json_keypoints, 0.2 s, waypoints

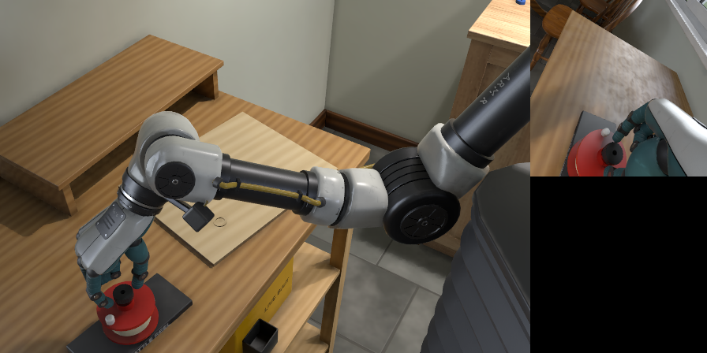R 566 -177 909, 0 0 -100, 88 48 0, 18, tips 12 24 125, 18 69 126, 7 45 69, -9 41 62, -21 39 57. Camera 433 301 1548, -9 -73 -68, -99 12 1
{"arm": {"points": [566.1, -177.8, 1029.0, 549.2, -186.6, 909.0, 582.6, -168.4, 909.0], "thumb": [11.5, 23.9, 125.4], "index": [17.8, 69.3, 125.7], "middle": [6.9, 44.6, 69.2], "ring": [-9.4, 41.1, 62.2], "little": [-21.1, 39.5, 56.7]}}

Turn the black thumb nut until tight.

{"arm": {"points": [566.3, -177.8, 1028.3, 553.2, -184.5, 908.3, 578.9, -170.6, 908.2], "thumb": [-2.8, 31.1, 124.9], "index": [31.1, 62.7, 125.8], "middle": [6.8, 44.6, 68.3], "ring": [-9.4, 41.1, 61.8], "little": [-20.9, 39.5, 56.8]}}
